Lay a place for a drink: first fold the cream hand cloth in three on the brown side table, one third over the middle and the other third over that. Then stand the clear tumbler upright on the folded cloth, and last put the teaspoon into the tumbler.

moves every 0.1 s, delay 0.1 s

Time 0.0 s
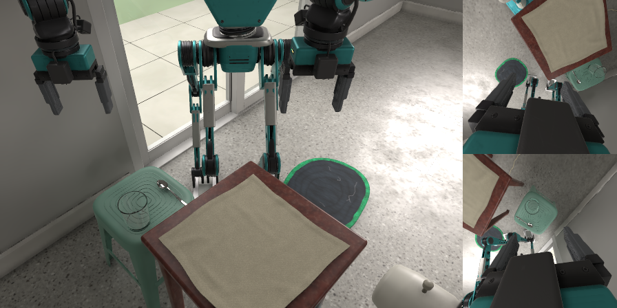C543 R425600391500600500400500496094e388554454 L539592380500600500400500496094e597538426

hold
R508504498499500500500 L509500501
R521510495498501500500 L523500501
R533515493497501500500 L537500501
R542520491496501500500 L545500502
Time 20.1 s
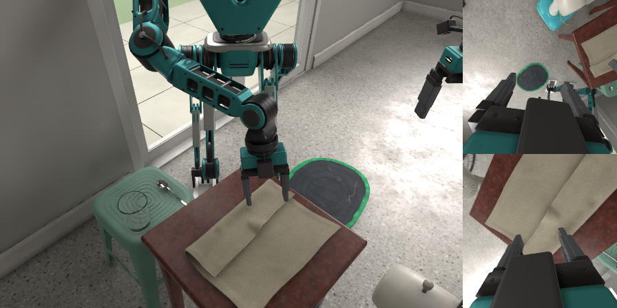C543 R519648367512596474401509487083e455581426 L609597383500600500400500496094e629543454

R477500483496483505500
R485500488497488504500
R493500494498494502500
hold
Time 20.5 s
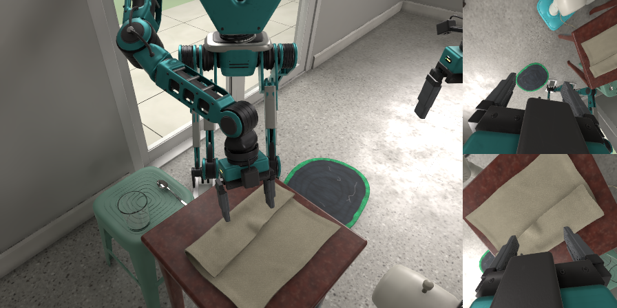C543 R511648360511595471407501464094e451579424 L609597383500600500400500496094e629543454

hold
hold
hold
hold
R500512500500499500500
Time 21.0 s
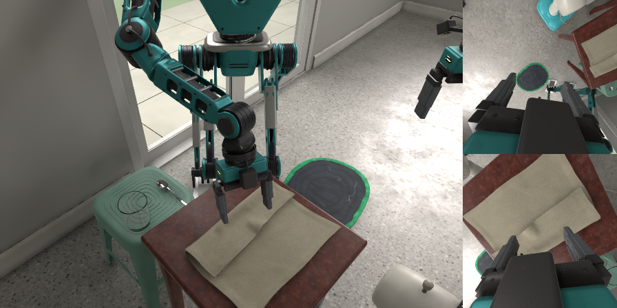C543 R510648360512595471407500464094e451579425 L609597383500600500400500496094e629543454

R499523500500498500500
R499525500500498500500
R500519500
R500515501
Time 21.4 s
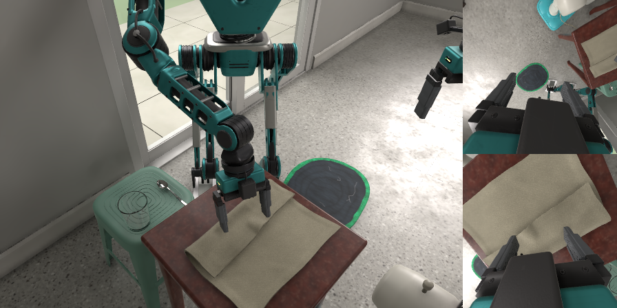C543 R510656360512595471408500462094e454581426 L609597383500600500400500496094e629543454

R500512500
R500506500
R500502500
hold
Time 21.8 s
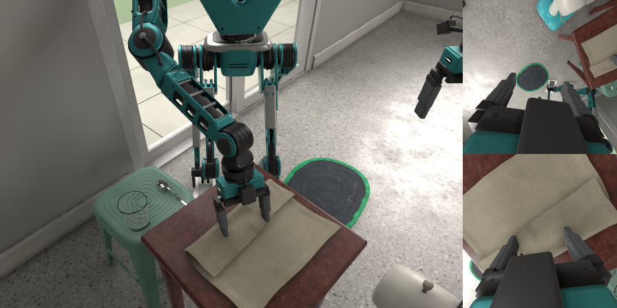C543 R510660360512595471408500462094e457583427 L609597383500600500400500496094e629543454

hold
R500503500
R500504500
R500504500
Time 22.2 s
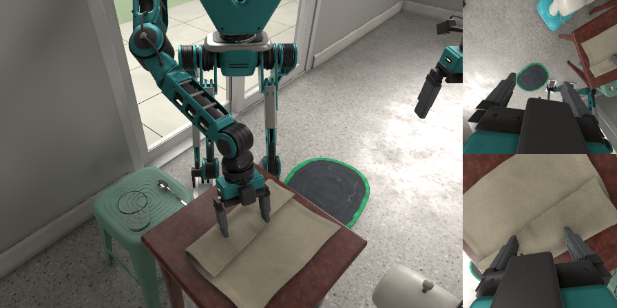C543 R510660360512595471408500462094e457583427 L609597383500600500400500496094e629543454

hold
hold
R496503506
R492503511
R488503515
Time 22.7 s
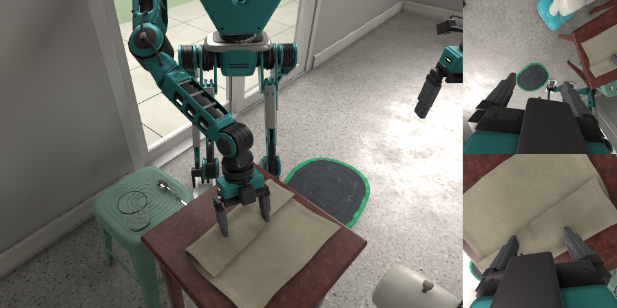C543 R509660361512595471408500462094e453584427 L609597383500600500400500496094e629543454

R486503518501501501500
R486503518501502501500
R486503518
R486503518500502500500e477507508
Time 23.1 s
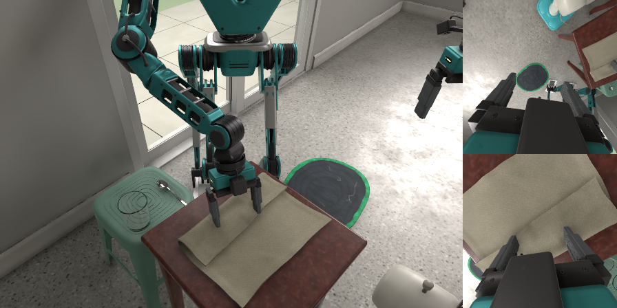C543 R504660368512595471407500463094e443585429 L609597383500600500400500496094e629543454

R486503518500502500500e479507509
R486503517501502500500e481505508
R488503516
R492500510501501501500
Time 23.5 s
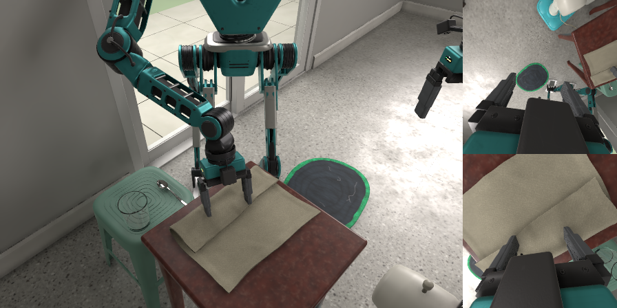C543 R499660375512595470406501466094e434587433 L609597383500600500400500496094e629543454

R496496505
R499484501
R500475500
R500481499
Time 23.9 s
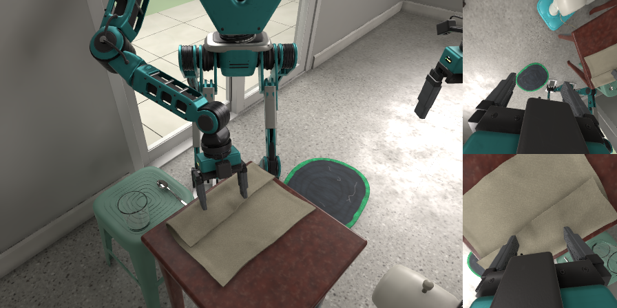C543 R498656377511595471406500466094e431585432 L609597383500600500400500496094e629543454

R500494500
hold
hold
R514498500497501499460
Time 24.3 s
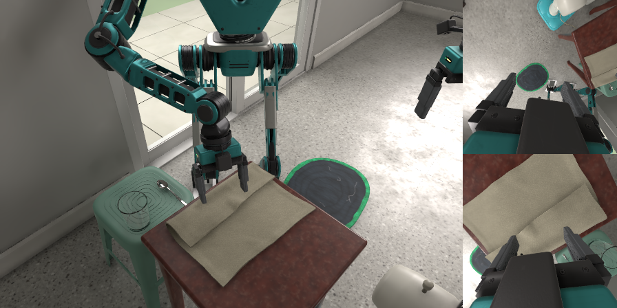C543 R497653377510595471406500466094e431584431 L609597383500600500400500496094e629543454

R530497501494501498460
R542496503491502497460
R547496503490502497500
R550495503489502496460
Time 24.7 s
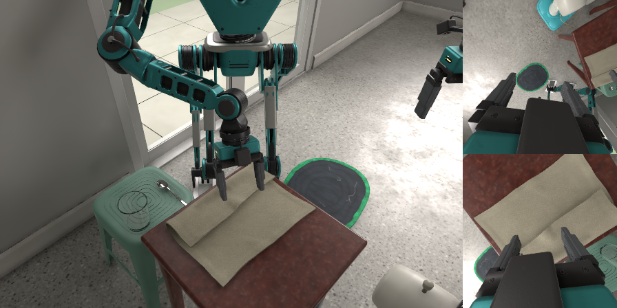C543 R514651378513591460405500469075e441587430 L609597383500600500400500496094e629543454

R550495503489502496460
R550494504489502496462e539495495
R550494504489502497500e542485491
R547494502490502497500e544482493
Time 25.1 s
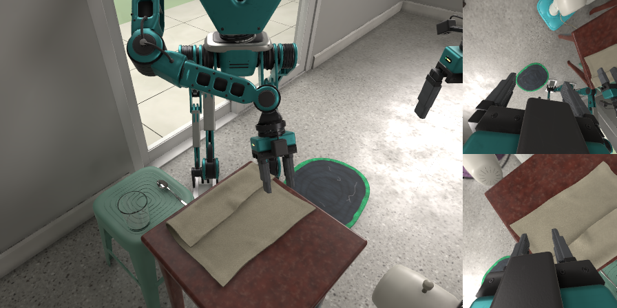C543 R536649379516582444404499472039e459585428 L609597383500600500400500496094e629543454

R543495503491502497500e543483497
R532496502493501497500e533485499
R520497501496501498500e521489500
R508498500e510494500
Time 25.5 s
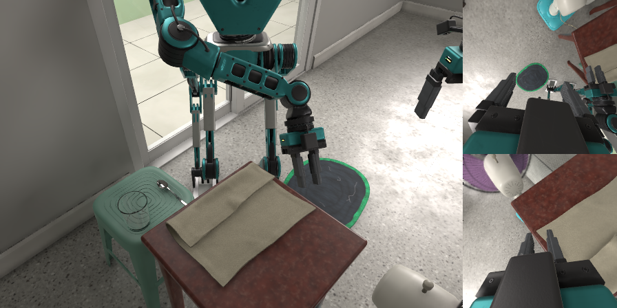C543 R551647380517575436403500474028e474579428 L609597383500600500400500496094e629543454

R502500501499500500500
hold
hold
R500500500
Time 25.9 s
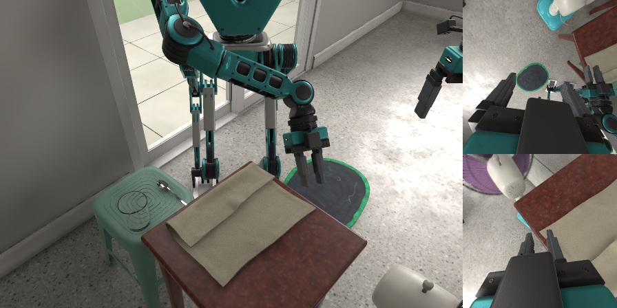C543 R551647380517574435403500474028e475578428 L609597383500600500400500496094e629543454

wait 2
R503513492e512498504
R507524485e524502511
R507524486
R505520491
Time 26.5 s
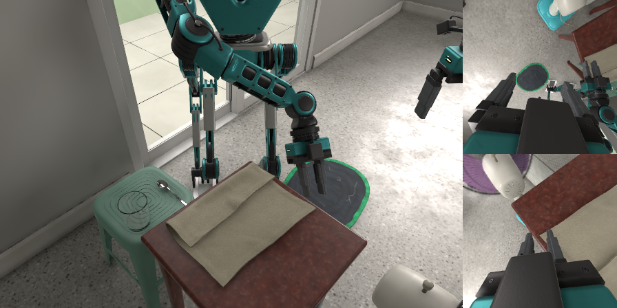C543 R553655375517574435403500474028e482580432 L609597383500600500400500496094e629543454

R502516494
R501509498
hold
R500500500500501500500
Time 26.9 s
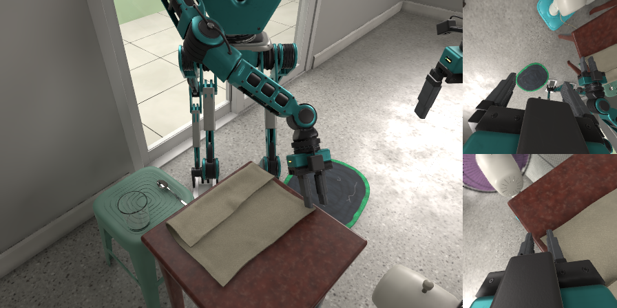C543 R554659374517574435403500474028e486582435 L609597383500600500400500496094e629543454

hold
hold
R498501499500497500500
R496502499501494500500
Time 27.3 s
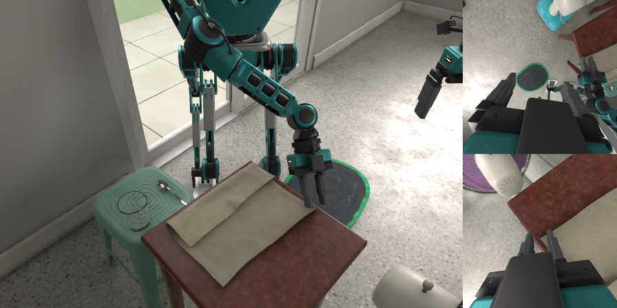C543 R554659374518574435404500473028e486582435 L609597383500600500400500496094e629543454

R496504498501495500500
R498505499500497500500
hold
hold
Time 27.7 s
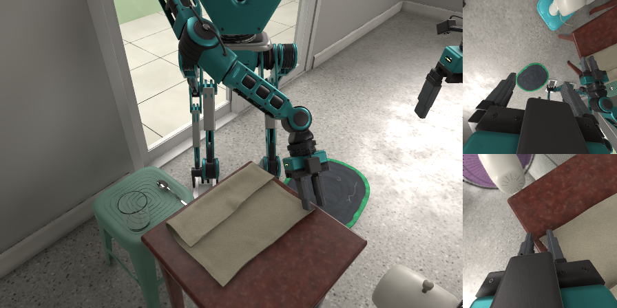C543 R553660373521574437405500468028e483582434 L609597383500600500400500496094e629543454

R499503500
hold
R499503500500501500472
hold
R499503500501500500500
hold
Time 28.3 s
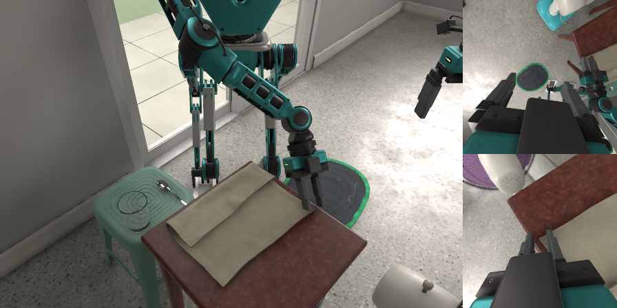C543 R553660373521574436405500469023e483582434 L609597383500600500400500496094e629543454

hold
hold
hold
hold
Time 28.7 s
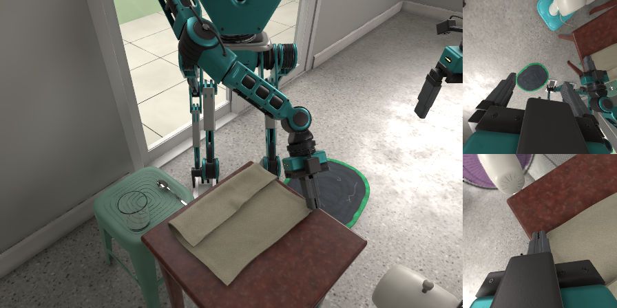C543 R553660373521574436405500469002e483582434 L609597383500600500400500496094e629543454

R496488505502506499500
R492474509504511499500
R489467511504514499500
R487468515504517499500
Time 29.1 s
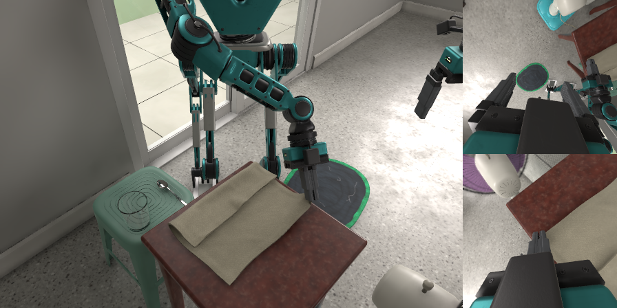C543 R550653376515576437402502479002e480579430 L609597383500600500400500496094e629543454

R484472519505518499500
R482478521505518499500
R482484522505518500500
R482488524505518500500
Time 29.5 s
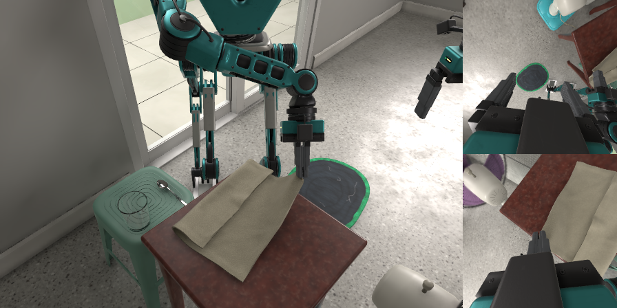C543 R543642384501580440400505505002e474575425 L609597383500600500400500496094e629543454

R480493525505518499500
R480497525505518499500
R481500525505518499500
R481504524505518500500e497504501
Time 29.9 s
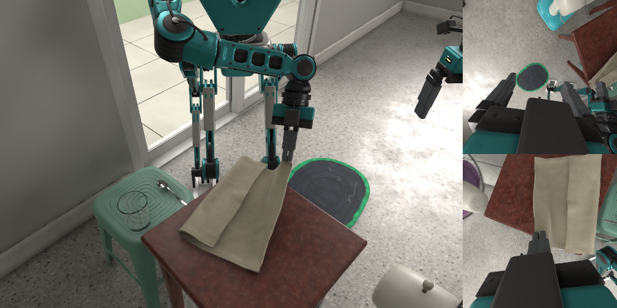C543 R534639396486585449406505534002e470576425 L609597383500600500400500496094e629543454

R481509524505518500500e497505502
R482514523505518499500e498505502
R484520522505518499500e499506503
R486525519505517499500
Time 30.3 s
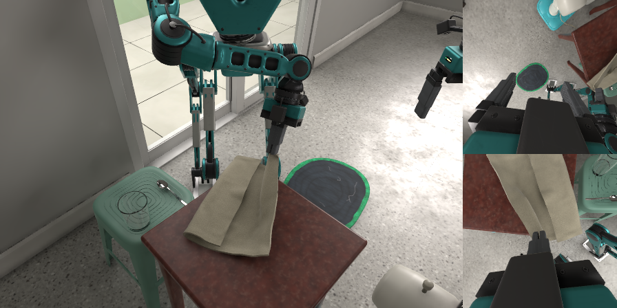C543 R527644405476588460417503555002e469578426 L609597383500600500400500496094e629543454

R488529516504516499500
R490528512503514499500
R495517507502508500500
R499506503501502500500
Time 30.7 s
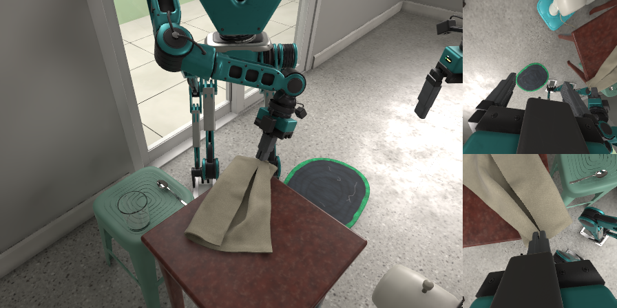C543 R522656412469591471432500573002e469584430 L609597383500600500400500496094e629543454

hold
hold
hold
R501493497501507499500
R502486495501515498500
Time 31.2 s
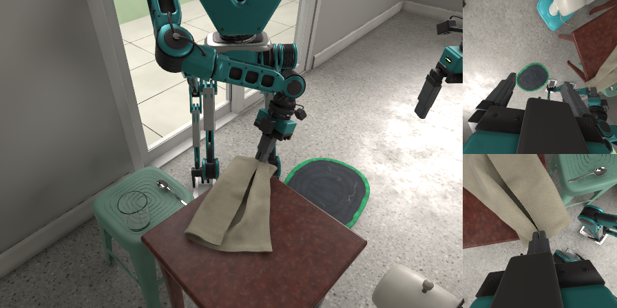C543 R522656412469591472432500574002e469584430 L609597383500600500400500496094e629543454

R503484495501517497500
R502485495501517497500
R501486496501517498500
R500487496500517498500
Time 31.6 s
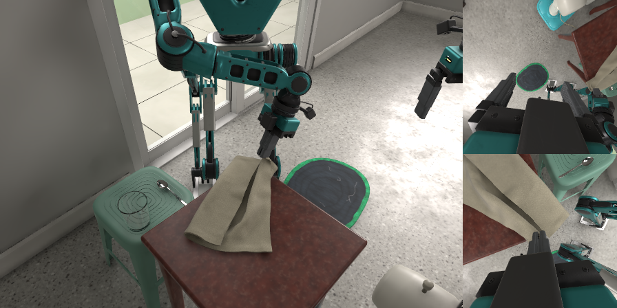C543 R523649410467593482453501588002e470582429 L609597383500600500400500496094e629543454

R499488497500517498500
R498489497501517497500
R498490498501517497500
R498491498501517498500e498493495
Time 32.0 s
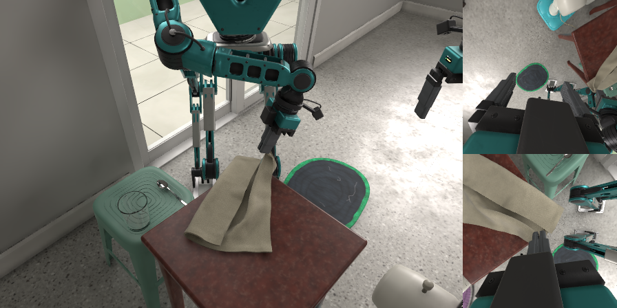C543 R523644408467594491478501597002e469582428 L609597383500600500400500496094e629543454

R499490498501517498500
R498490498501516498500
R498495499501510498500
hold
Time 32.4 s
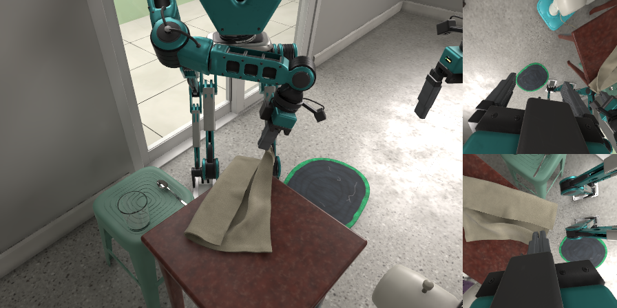C543 R522640407469595500502500600002e468580427 L609597383500600500400500496094e629543454

hold
R501500500
hold
hold
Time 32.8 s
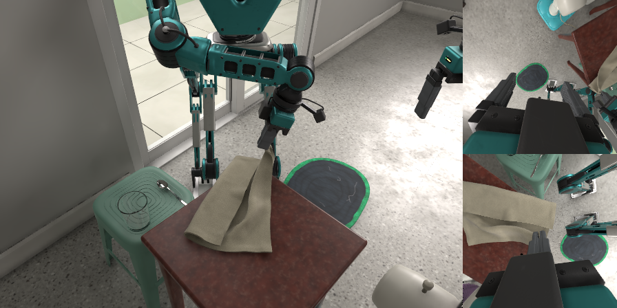C543 R522640407470595501503500600002e468580427 L609597383500600500400500496094e629543454

R490503504500508499500
R480507508500515498500
R477511510501517497500
R478514511501516498500
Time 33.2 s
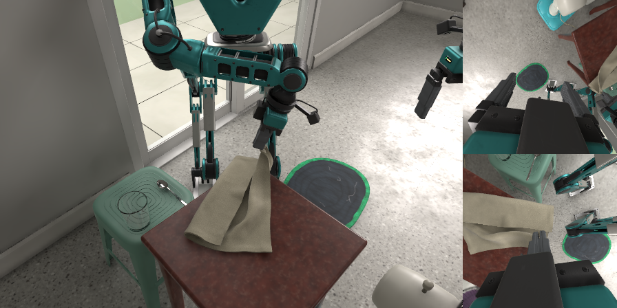C543 R517642410472596505517500599002e460583427 L609597383500600500400500496094e629543454

R480517510501513498500
R483519509501509499500
R487518507501506500500
R491516506500503500500
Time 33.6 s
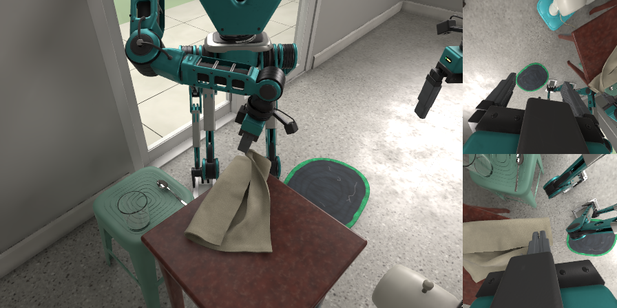C543 R509649414476596511534498594002e452588430 L609597383500600500400500496094e629543454

R492515505
R494514504
R497509503
hold
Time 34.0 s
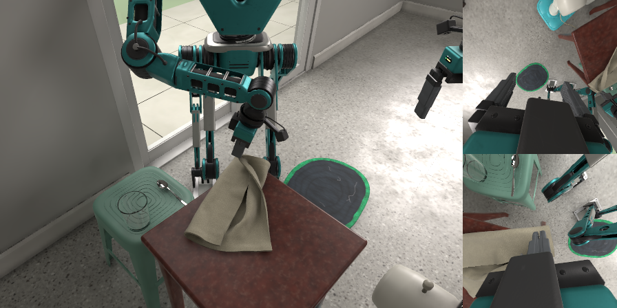C543 R506656416476596511535498593002e450590432 L609597383500600500400500496094e629543454

hold
hold
R500500500500500499522
hold
hold
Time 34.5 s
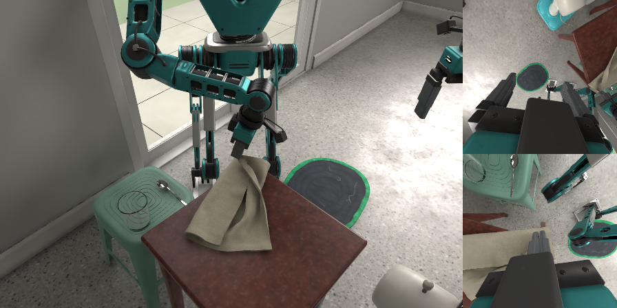C543 R506656416477597511535498594002e449590432 L609597383500600500400500496094e629543454

hold
hold
hold
hold
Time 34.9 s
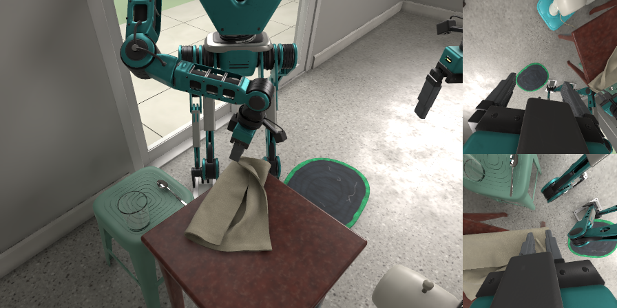C543 R506656416477597511535498594024e449590432 L609597383500600500400500496094e629543454

hold
R499484499500500501500
R499471497499497501500
R501473487497488503500
R503484476496479506500
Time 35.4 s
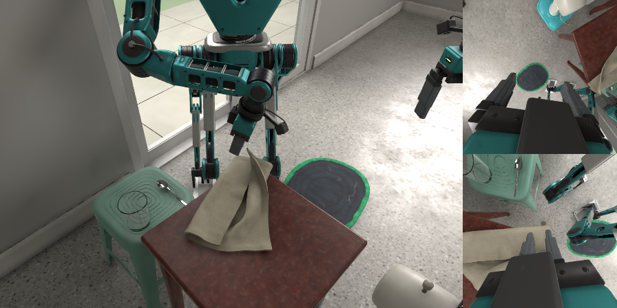C543 R505647414474596507528501596024e449586429 L609597383500600500400500496094e629543454

R505493471495474507500
R505499470494473507500e518488493
R506501470494473507500
R507501470494474507500
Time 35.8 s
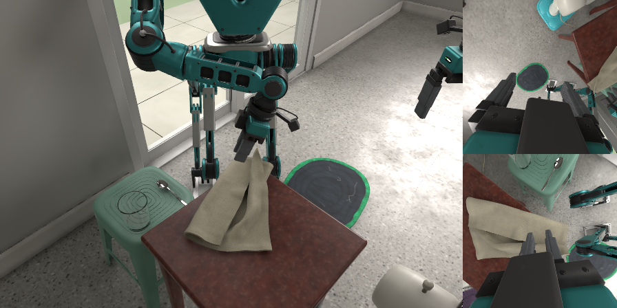C543 R507646402465593490493508599024e455581426 L609597383500600500400500496094e629543454

R508501470494474506500
R508501470494473506500
R508501470494473507500
R509501470494473507500
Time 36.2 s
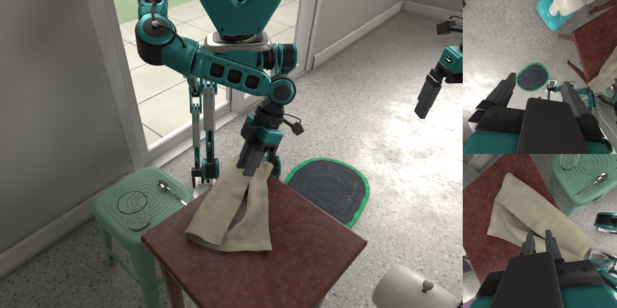C543 R511646387465587464448514584024e462575423 L609597383500600500400500496094e629543454

R509501470494474506500
R509502470495474506500
R509501470494474507500
R510501471494473507500
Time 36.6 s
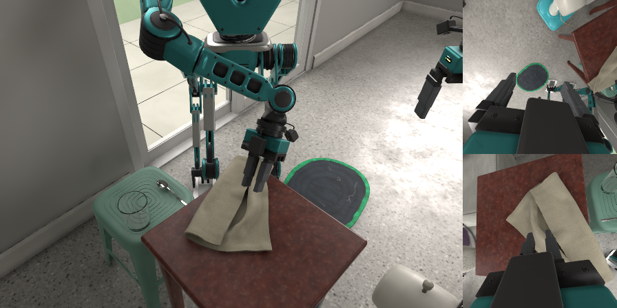C543 R515647374475579445418513556024e464572422 L609597383500600500400500496094e629543454

R511501472494473506500
R510501472494474506500
R510501472495474507500
R510501473495474507500
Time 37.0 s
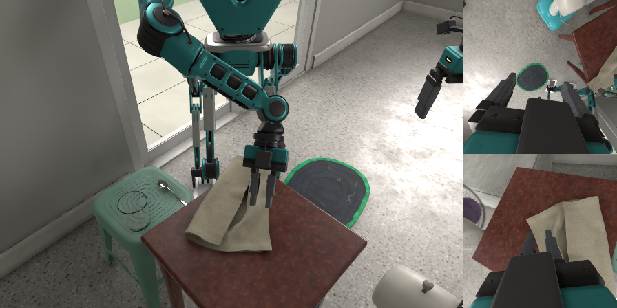C543 R519647361492572432402506518024e464570421 L609597383500600500400500496094e629543454

R509501478495478505500
R507501484496484503500
R504500491498491502500
hold
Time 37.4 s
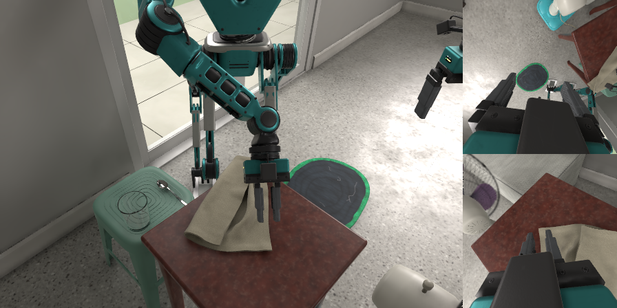C543 R522648354506568427400500492024e464569421 L609597383500600500400500496094e629543454

hold
hold
hold
R502508492503495500503
R503516484506490501500
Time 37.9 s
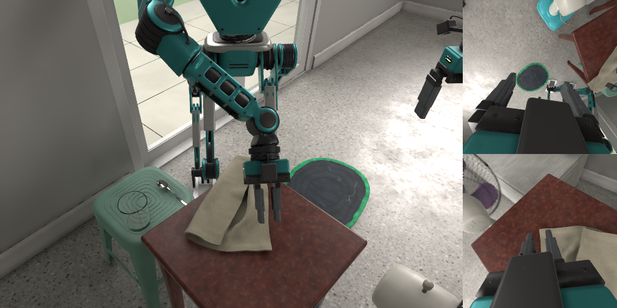C543 R523649352508570429401500489024e465569421 L609597383500600500400500496094e629543454

R504518484506490501500
R504516487504492500500
R502515493502495500500
R500513497501497500500
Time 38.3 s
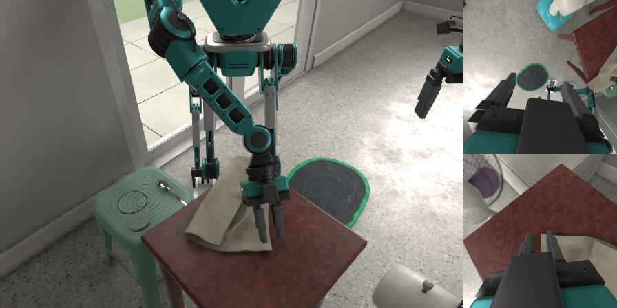C543 R524656347515574435403500477027e471574425 L609597383500600500400500496094e629543454

R500512499
R500511499
R500507500
hold
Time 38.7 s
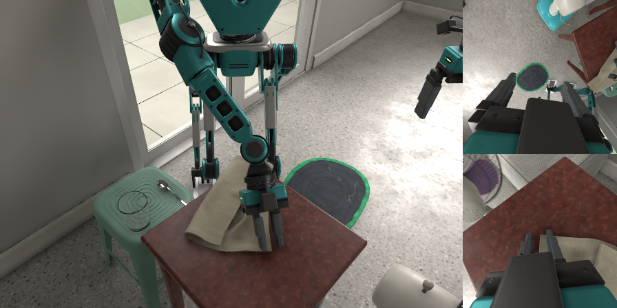C543 R524660346516574435403500476027e475578428 L609597383500600500400500496094e629543454

hold
hold
R500503501501500500473
hold
hold
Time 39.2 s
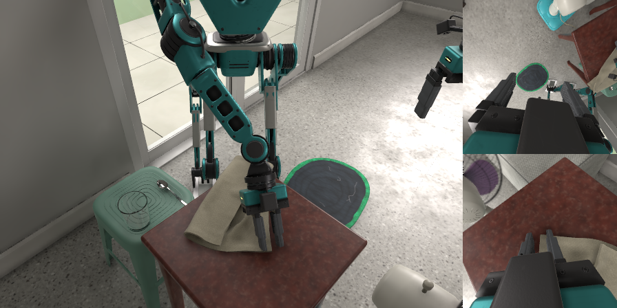C543 R524660346516574435403500476020e475578428 L609597383500600500400500496094e629543454

hold
hold
hold
R500504502
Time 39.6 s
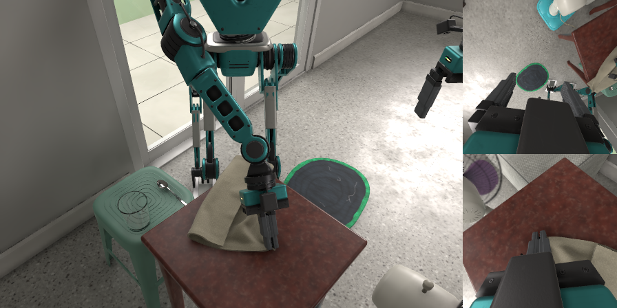C543 R524660346516574435403500476003e475578428 L609597383500600500400500496094e629543454

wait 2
R495490501503504499500
R488475501506507499500
R479465500507509500500
R474465501508511500500
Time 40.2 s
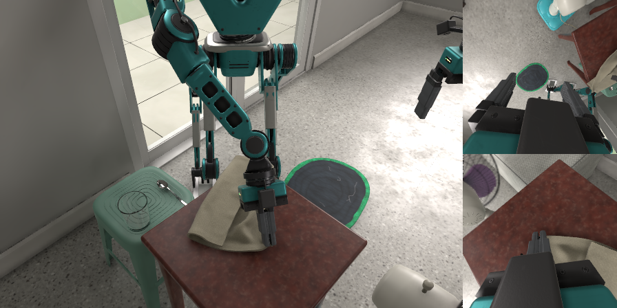C543 R520653346512578438402502483003e466569421 L609597383500600500400500496094e629543454

R467470503510514499500
R462476505511515499500
R458484507511515499500
R456492508511515499500
